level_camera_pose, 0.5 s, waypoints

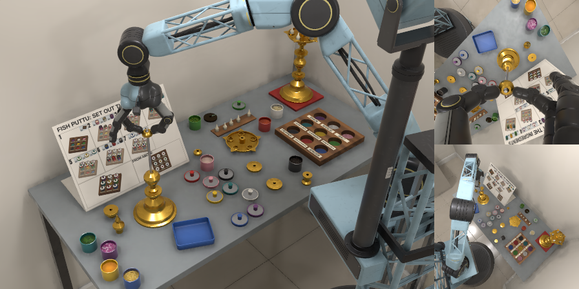R -201 948 1235, 4 100 1, -100 3 7, 23, tips 0 -25 158, 30 95 176, 0 21 161, -30 94 177. Base. Camera 1284, 0 63 78, 100 0 0
R450737559504600501400503507023t500500500i500500500m500500500r500500500 B500500500

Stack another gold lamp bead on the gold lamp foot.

R450757559507584554400503508008t500513493m500481490
